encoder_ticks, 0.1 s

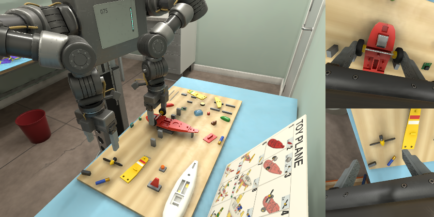R joints 110 53 -123 126 -69 0 -126, 416 -358 919, 0 0 -100, 97 25 0, 91. L joints 98 -17 -115 89 -63 8 -153, 416 -96 867, -1 -1 -100, -19 98 0, 88. Torso joints 730. Camera 883 -587 1364, -55 62 -56, 77 64 -4
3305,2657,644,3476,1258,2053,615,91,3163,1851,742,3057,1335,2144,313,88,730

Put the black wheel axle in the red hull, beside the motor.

3305,2656,644,3476,1258,2053,615,91,3162,1852,743,3055,1336,2147,310,78,730
